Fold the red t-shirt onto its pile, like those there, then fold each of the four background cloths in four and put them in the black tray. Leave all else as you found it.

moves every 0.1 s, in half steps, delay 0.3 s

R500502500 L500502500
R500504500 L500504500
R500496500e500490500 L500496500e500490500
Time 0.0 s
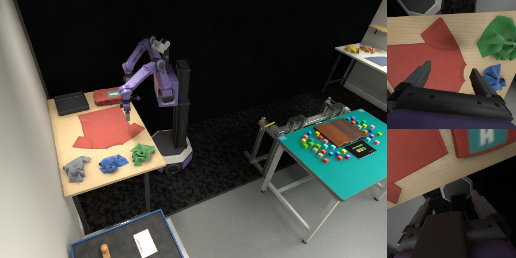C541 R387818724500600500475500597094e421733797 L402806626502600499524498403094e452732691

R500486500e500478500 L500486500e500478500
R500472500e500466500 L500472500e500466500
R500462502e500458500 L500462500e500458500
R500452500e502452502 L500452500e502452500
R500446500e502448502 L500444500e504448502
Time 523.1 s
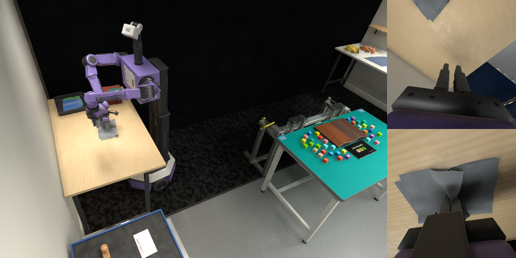C541 R357855638500600499465500594007e328732685 L366784566502600500588498452016e450716570

R492442502
R484442501502498498500
R478440501
R468440500
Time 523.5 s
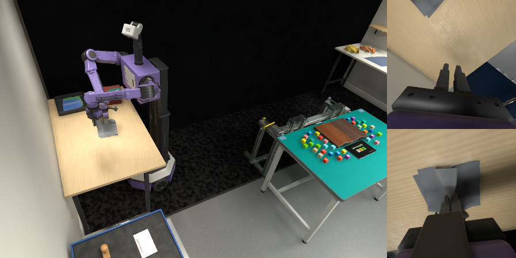C541 R355844638500600499465501594007e327725690 L366784566502600500588498452016e450716570

R464442502500496500500e482474547
R458452502
R454460502500496500500
R452472502500496500500
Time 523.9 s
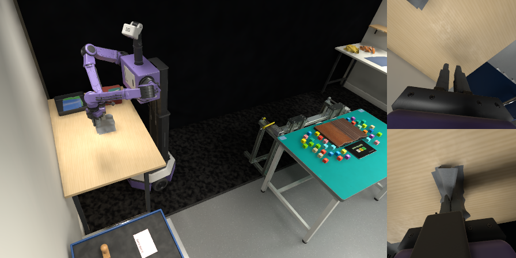C541 R351833639500600500464500593007e324719697 L366784566502600500588498452016e450716570

R450480502500496500500
R446486501502494500500
R442488503e478508531
R438490505502494500500
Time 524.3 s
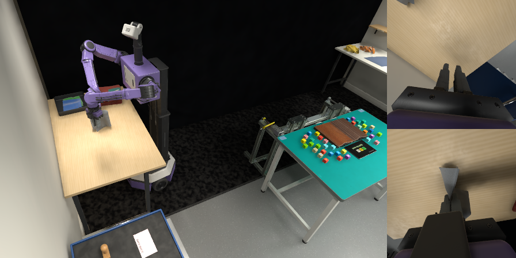C541 R342826639500600499461501592007e321717704 L366784566502600500588498452016e450716570

R436492507500494500500
R436496507500494502500
R442500505500494502500
R452502504
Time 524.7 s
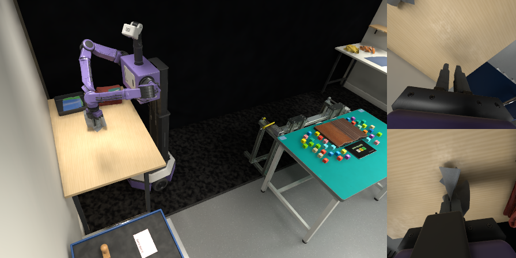C541 R332823640501600500458500591007e318718710 L366784566502600500588498452016e450716570

R462504502500496500500
R476506503
hold
hold
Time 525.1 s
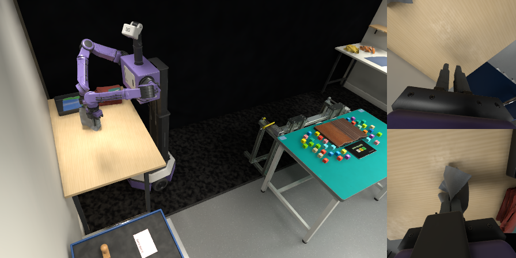C541 R323822641500600500455500589007e316720713 L366784566502600500588498452016e450716570

hold
hold
hold
hold
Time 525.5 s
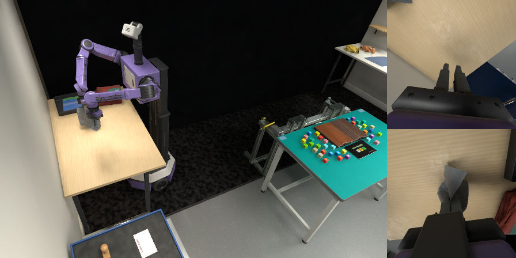C541 R321822641500600500455500589007e315720714 L366784566502600500588498452016e450716570

hold
hold
hold
hold
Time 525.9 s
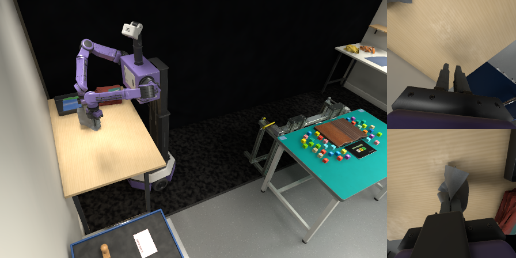C541 R321822641500600500455500589007e315720714 L366784566502600500588498452016e450716570

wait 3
R492500504e496504510
R482496509e493504518
R469490516e491502528
R461486520
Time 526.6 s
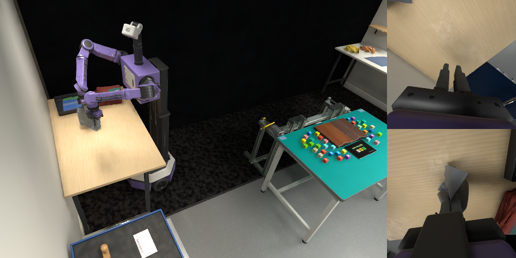C541 R321822641500600500455500589007e315720714 L366784566502600500588498452016e450716570

R455484522
R453484524
R451484526
R451484526
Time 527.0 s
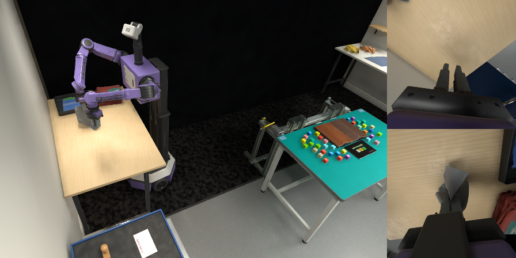C541 R315818644500600500455500589007e314720720 L366784566502600500588498452016e450716570

R457486522
R467490516e495504522
R481496511
R492500504
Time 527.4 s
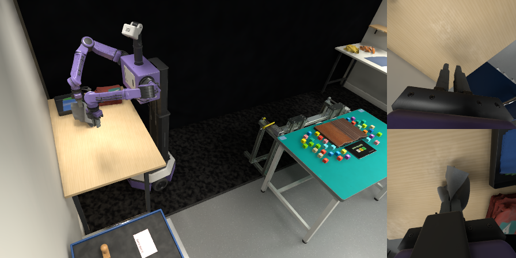C541 R306815649500600499455501589007e313719725 L366784566502600500588498452016e450716570

hold
hold
hold
hold
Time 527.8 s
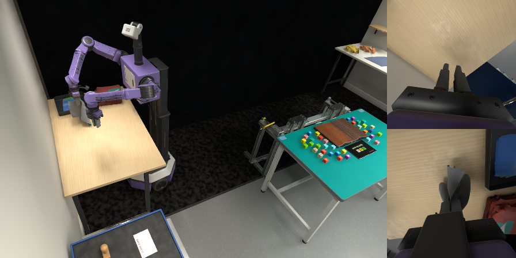C541 R304813650500600500455500589007e313720727 L366784566502600500588498452016e450716570

hold
hold
hold
hold
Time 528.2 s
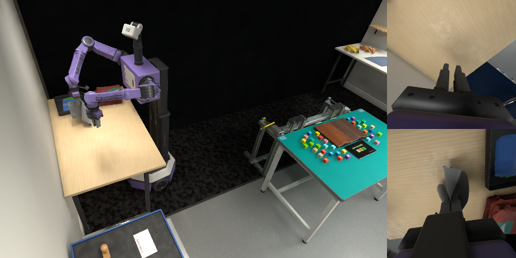C541 R304813650500600500455500589007e313720727 L366784566502600500588498452016e450716570

hold
hold
hold
hold
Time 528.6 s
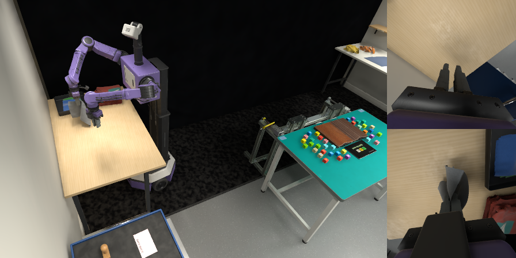C541 R304813650500600500455500589007e313720727 L366784566502600500588498452016e450716570

hold
hold
hold
hold
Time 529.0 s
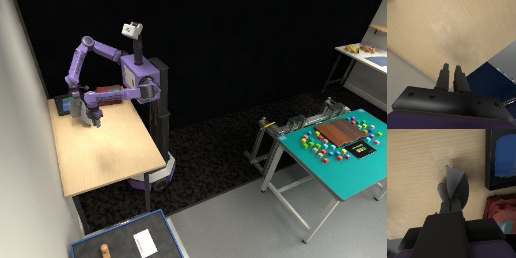C541 R304813650500600500455500589007e313720727 L366784566502600500588498452016e450716570

hold
hold
hold
hold
hold
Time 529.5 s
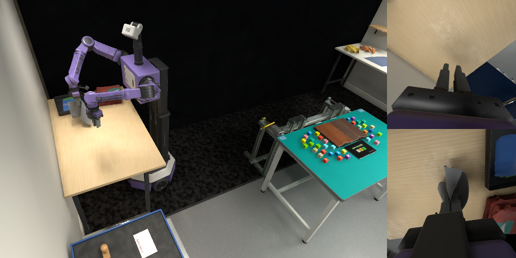C541 R304813650500600500455500589007e313720727 L366784566502600500588498452016e450716570

hold
L500506500500498500510
R502502500500498500500 L500506500504494500500
R506496500500494500500 L500506502508490498500
R508486498500490500500 L502506506514484499500
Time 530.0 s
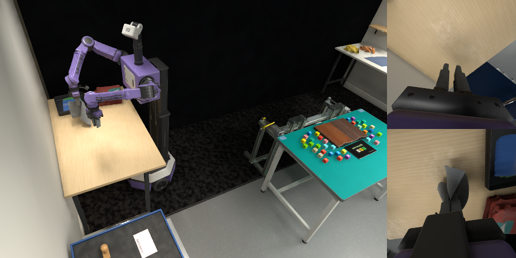C541 R304813650500600500455500589007e313720727 L366784566502600500588498452016e450716570

R510480495500486500500 L502506508518478497500
R510474493500482500500 L500506510522474497500
R512470493500480500500 L500506510524472495500
R514468493500478500500 L499506512526470495500
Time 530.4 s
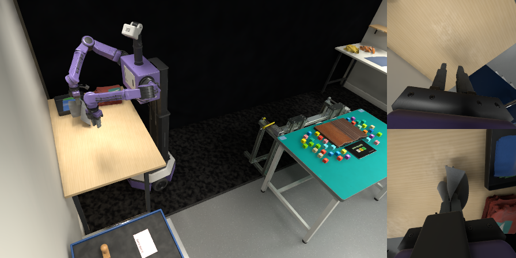C541 R305811650500600500451500587007e313719728 L366784567503600506591500458026e450717570

R516468495500476500500 L499506512526470495500
R516468495500476500500e502494506 L497506514526472495500
R518468495500476500500 L497506516526474495500
R516470495502474500500 L497506516526476495500
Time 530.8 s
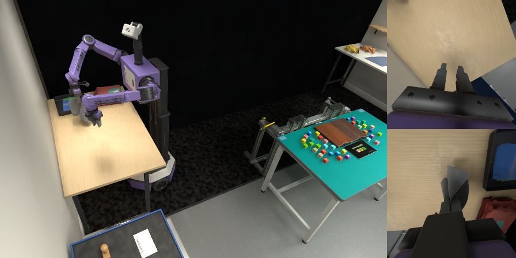C541 R307805649500600500441500581007e314716728 L366785568503598521597502475026e449720569

R518472495502472500500 L497506516524476497500
R520472493500472500500 L497504518524478497500
R520470493500472500500 L497504518524478499500
R520470493500472500500 L497506520524480499500
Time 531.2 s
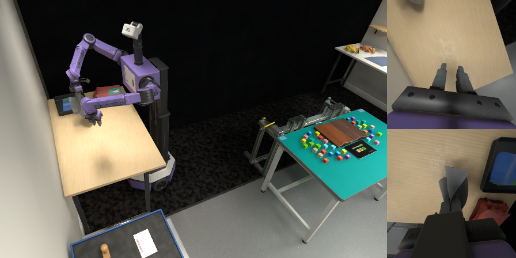C541 R311799648500600500429500571007e315715729 L366785570502593537600502491026e449722567

R520472493500472498500 L497506520524482499500
R520474493500472500500e502498500 L497506520524484501500
R520474495500470500500e500500502 L497506518526486501500
R522474495500468500500 L497506520526486503500
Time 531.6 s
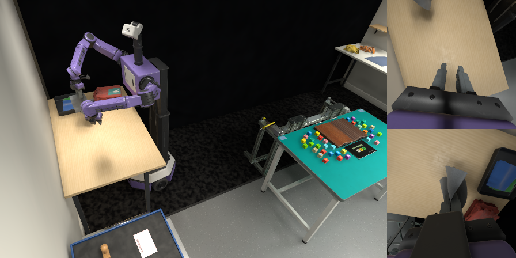C541 R314792647500600500418500558007e316713729 L366785573497587550600501504026e450725566

R524476493500468500500 L497506522524486503500
R526476493502468500500 L497506524524486505500
R526474493502466500500 L497506524524484505500
R526474493500466500500 L497504524524484505500
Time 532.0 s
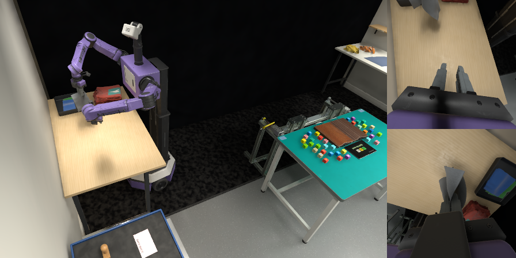C541 R318787646500600500409500541007e316713730 L365786576492578562599500513026e452729565

R526476493500464500500 L495504526524484507500
R528476493500464500500e500500496 L495506528524484507500
R528476493500464500500 L493506528526484509500
R528478493500462498500 L495506530526484509500
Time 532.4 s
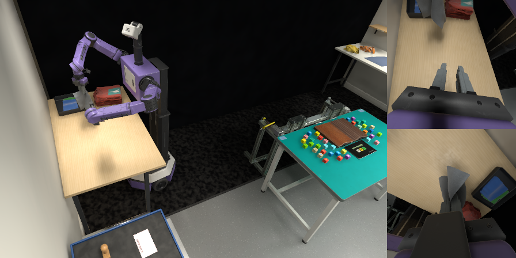C541 R323781645500600500402500522007e317711729 L365786580483568571597500523026e456733564

R526478493500462498500 L495504528525484511500
R526478493500460500500 L495502530523482511500
R528480493500460500500 L495502530523482511500
R530480495500458500500 L492502532525482511500
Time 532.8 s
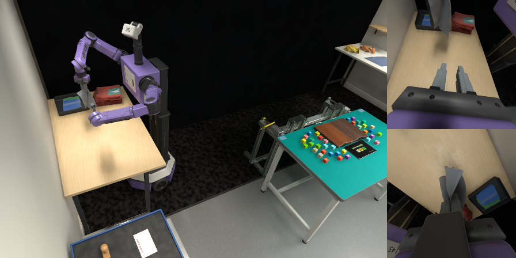C541 R328776645500600500400500499007e317711728 L364786586473556579595501532026e461738563

R530482497500458500500e500504492 L492502532525482513500
R530482497500462500500e498504492 L493502530523482513500
R526486497500466500500 L495502528519484511500
R522490497500472500500 L495504524516486509500
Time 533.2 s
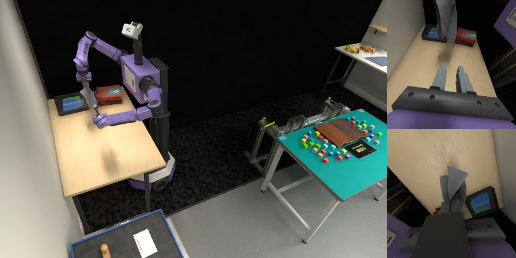C541 R333771644500600500403500475007e318711726 L363786591461541582591502542026e466743564

R516494497500478500500 L495506518512490509500
R510500498 L498506510
R504502500500494500500 L500506504504496502500
R500506500
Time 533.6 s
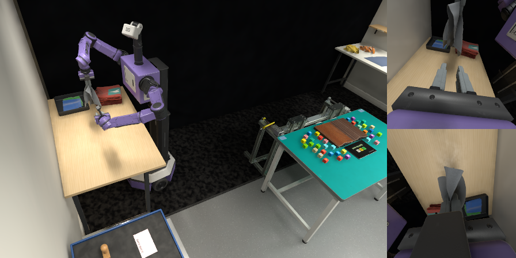C541 R337768644500600500410500456007e318711725 L363786596451529582586502551026e470746565

hold
R500506500
hold
hold
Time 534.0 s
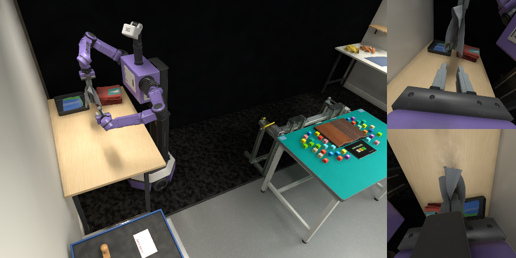C541 R338767644500600500412500452007e318711725 L362786597449526582585502553026e471747565

hold
hold
hold
hold
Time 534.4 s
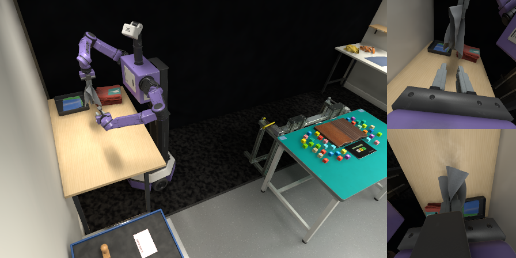C541 R338767644500600500412500452007e318711725 L363786597449526582585502553026e471747565

hold
hold
hold
hold
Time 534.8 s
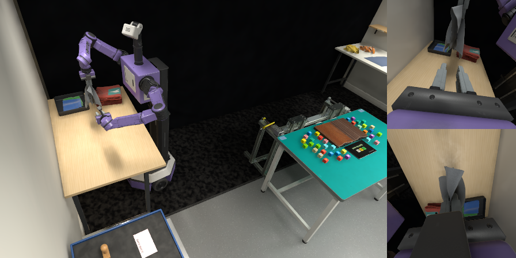C541 R338767644500600500412500452007e318711725 L363786597449526582585502553026e471747565

hold
hold
hold
hold
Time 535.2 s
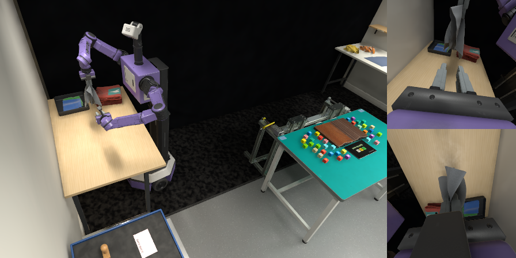C541 R338767644500600500412500452007e318711725 L363786597449526582585502553026e471747565

hold
hold
hold
hold
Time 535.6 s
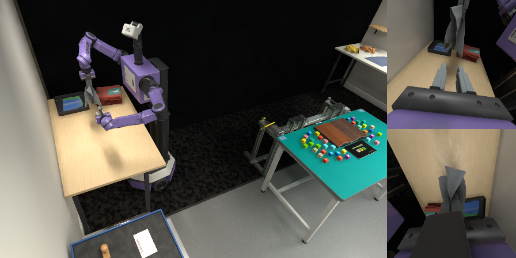C541 R338767644500600500412500452007e318711725 L363786597449526582585502553026e471747565

hold
hold
hold
hold
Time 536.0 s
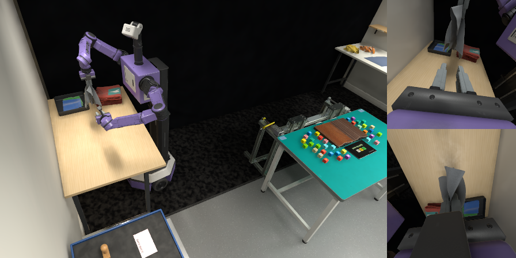C541 R338767644500600500412500452007e318711725 L363786597449526582585502553026e471747565

hold
hold
hold
hold
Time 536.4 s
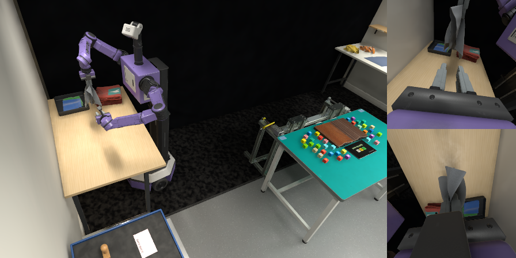C541 R338767644500600500412500452007e318711725 L363786597449526582585502553026e471747565

hold
hold
hold
hold
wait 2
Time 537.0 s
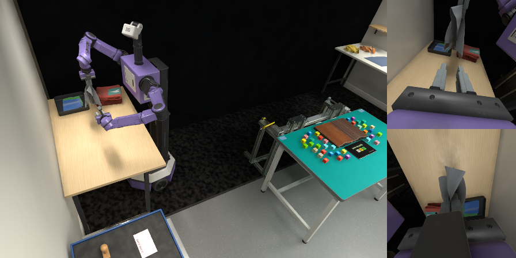C541 R338767644500600500412500452007e318711725 L363786597449526582585502553026e471747565

hold
hold
hold
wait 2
L482510535504504504500
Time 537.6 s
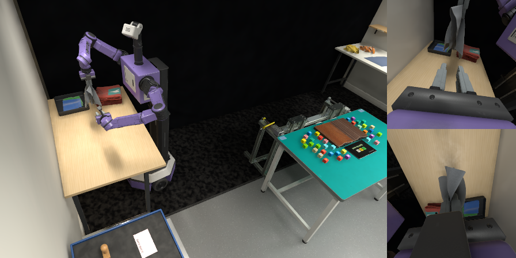C541 R338767644500600500412500452007e318711725 L363786597449526582585502553026e471747565

L466514570508506506500
L453516596512506507500e445510483
L449516598514504507500e439526485
Re500502500 L449514598514504509500e443546487
